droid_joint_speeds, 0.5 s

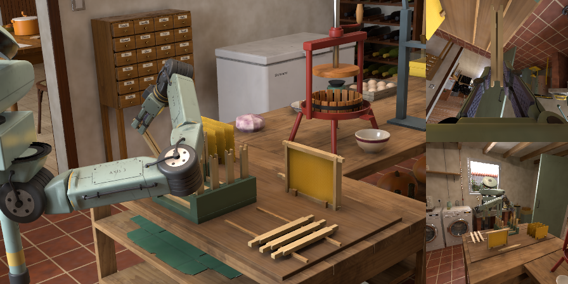R joints 1 94 -63 100 -55 78 125, 415 461 1063, -54 46 -71, -41 -87 -26, 23. Torso joints 616. Base. Camera 782 -1308 1583, -8 95 -31, 100 7 -5

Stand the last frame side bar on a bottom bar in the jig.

[0.44, -0.33, 0.07, 0.14, 0.24, -0.20, 0.38, 1.00, -0.001, 0.000, 0.000, 0.000]
